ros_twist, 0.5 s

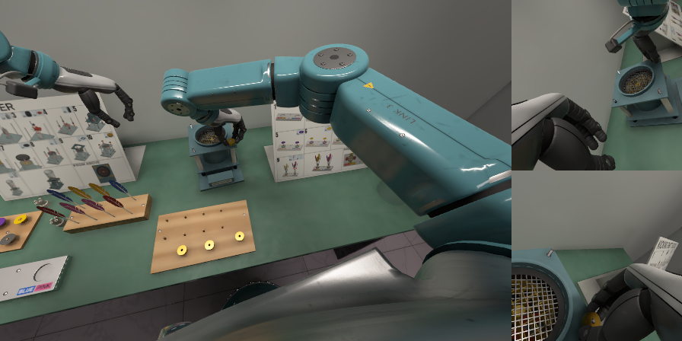R 568 -82 155, 0 0 -100, 33 -94 0, 17, tips 15 30 124, 21 61 125, 4 62 126. L 634 189 253, 0 0 -100, -59 80 0, 19, tips 15 -30 125, 21 -64 126, 4 -64 125. Base. Head -19 53. Camera 155 -25 532, 57 -20 -80, -33 -95 0

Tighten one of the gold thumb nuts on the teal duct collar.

right_twist: {linear: {x: 0.000, y: 0.000, z: 0.000}, angular: {x: 0.00, y: -0.01, z: -0.08}}
right_gripper: {position: 0.019}
right_thumb: {thumb_x: -0.006, thumb_y: -0.031, thumb_z: 0.008}
right_index: {index_x: 0.002, index_y: 0.024, index_z: 0.007}
right_middle: {middle_x: -0.001, middle_y: 0.012, middle_z: 0.004}
left_twist: {linear: {x: 0.000, y: 0.000, z: 0.000}, angular: {x: 0.00, y: 0.00, z: 0.00}}
left_gripper: {position: 0.019}
left_thumb: {thumb_x: 0.000, thumb_y: 0.000, thumb_z: 0.000}
left_index: {index_x: 0.000, index_y: 0.000, index_z: 0.000}
left_middle: {middle_x: 0.000, middle_y: 0.000, middle_z: 0.000}
cmd_vel: {linear: {x: 0.000, y: 0.000}, angular: {z: 0.000}}
head: {pan: 0.00, tilt: 0.00}
